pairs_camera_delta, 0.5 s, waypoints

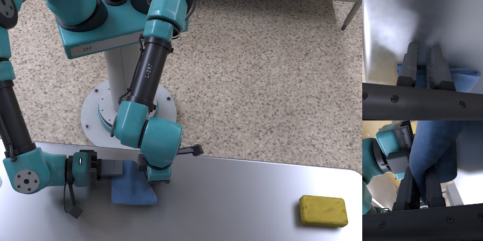R -156 122 892, 98 3 20, -19 52 83, 12. L -68 140 943, -15 53 84, 12 85 -51, 16. Camera 1795, 7 -52 -85

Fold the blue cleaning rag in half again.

R: position x=-10 y=+4 z=+5 rotation rx=-0.3 ry=-4.6 rz=+2.8 grip=-2 | L: position x=+0 y=+0 z=+0
